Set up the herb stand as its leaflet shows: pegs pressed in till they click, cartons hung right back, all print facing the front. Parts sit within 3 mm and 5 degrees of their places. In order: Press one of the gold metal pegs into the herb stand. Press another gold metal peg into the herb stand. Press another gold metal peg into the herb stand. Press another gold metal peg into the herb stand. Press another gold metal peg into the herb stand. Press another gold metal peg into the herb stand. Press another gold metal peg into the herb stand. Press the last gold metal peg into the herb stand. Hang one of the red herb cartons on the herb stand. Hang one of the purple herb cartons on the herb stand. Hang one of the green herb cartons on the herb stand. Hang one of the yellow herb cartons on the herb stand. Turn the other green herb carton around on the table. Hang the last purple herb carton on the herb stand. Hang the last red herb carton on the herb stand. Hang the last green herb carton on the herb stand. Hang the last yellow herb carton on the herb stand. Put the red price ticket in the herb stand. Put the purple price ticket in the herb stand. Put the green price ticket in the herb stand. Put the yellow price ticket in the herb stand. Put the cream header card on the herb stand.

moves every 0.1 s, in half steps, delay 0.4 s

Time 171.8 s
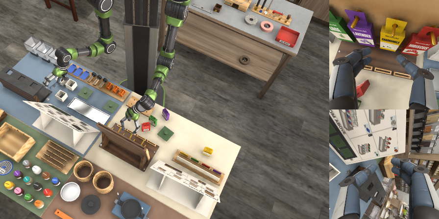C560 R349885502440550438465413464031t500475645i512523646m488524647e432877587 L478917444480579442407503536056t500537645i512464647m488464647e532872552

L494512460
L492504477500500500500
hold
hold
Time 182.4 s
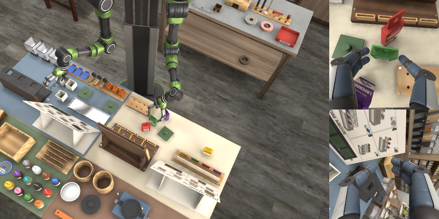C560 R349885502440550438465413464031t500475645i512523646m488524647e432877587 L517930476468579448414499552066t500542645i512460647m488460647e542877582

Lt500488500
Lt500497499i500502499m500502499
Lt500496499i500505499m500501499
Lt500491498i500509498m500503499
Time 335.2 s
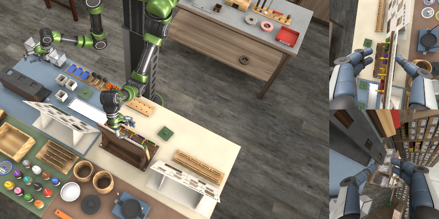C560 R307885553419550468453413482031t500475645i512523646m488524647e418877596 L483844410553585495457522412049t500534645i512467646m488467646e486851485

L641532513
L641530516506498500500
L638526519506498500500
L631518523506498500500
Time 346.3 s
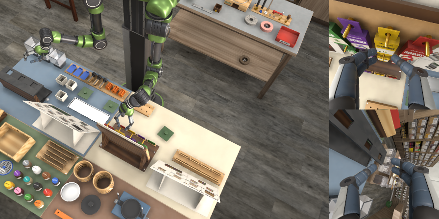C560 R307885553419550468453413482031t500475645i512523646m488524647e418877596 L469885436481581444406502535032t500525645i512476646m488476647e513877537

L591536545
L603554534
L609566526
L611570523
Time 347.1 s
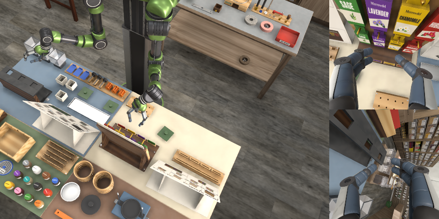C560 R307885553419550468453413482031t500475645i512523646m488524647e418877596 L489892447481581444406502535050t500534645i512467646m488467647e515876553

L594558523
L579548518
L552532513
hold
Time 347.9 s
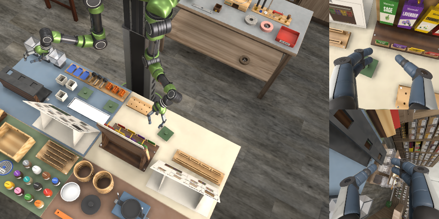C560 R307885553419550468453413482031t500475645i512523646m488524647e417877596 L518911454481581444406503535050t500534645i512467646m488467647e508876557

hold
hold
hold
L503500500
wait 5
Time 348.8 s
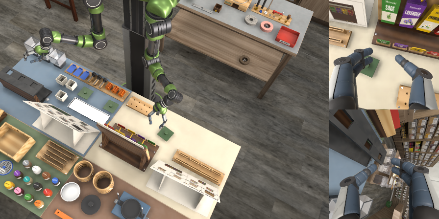C560 R307885553419550468453413482031t500475645i512523646m488524647e417877596 L519912454482581444406503534050t500534645i512467646m488467647e508876556

hold
hold
hold
hold
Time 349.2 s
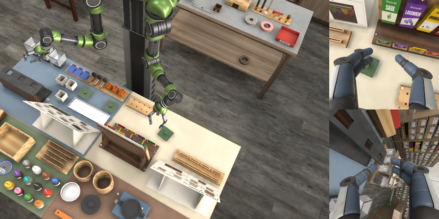C560 R307885553419550468453413482031t500475645i512523646m488524647e417877596 L519912454482581444406503534050t500534645i512467646m488467647e508876556

hold
hold
hold
hold
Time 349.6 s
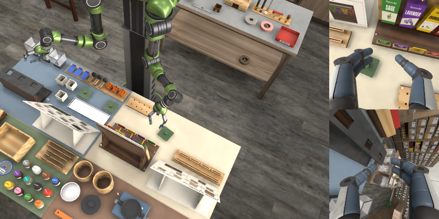C560 R307885553419550468453413482031t500475645i512523646m488524647e417877596 L519912454482581444406503534050t500534645i512467646m488467647e508876556

done
